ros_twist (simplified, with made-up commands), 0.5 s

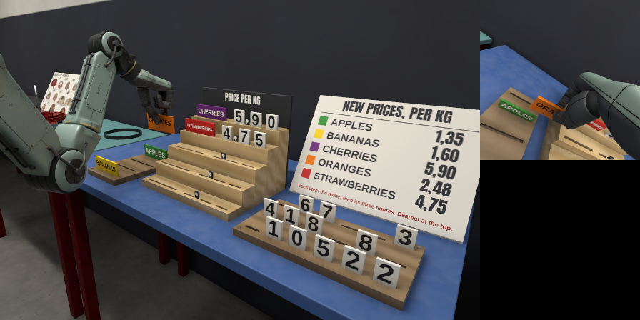R 560 325 179, 16 2 -99, 97 19 16, 0, tips 20 47 149, 22 67 150, 8 54 78, -13 50 70. Base. Camera 189 -633 369, 56 77 -31, 81 -58 2

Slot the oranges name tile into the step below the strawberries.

twist: {linear: {x: 0.022, y: -0.211, z: 0.001}, angular: {x: -0.05, y: 0.01, z: -0.02}}
gripper: {position: 0.000}
thumb: {thumb_x: 0.000, thumb_y: 0.000, thumb_z: 0.000}
index: {index_x: 0.000, index_y: 0.000, index_z: 0.000}
middle: {middle_x: 0.000, middle_y: 0.000, middle_z: 0.000}
ring: {ring_x: -0.001, ring_y: 0.002, ring_z: -0.002}
cmd_vel: {linear: {x: 0.000, y: 0.000}, angular: {z: 0.000}}
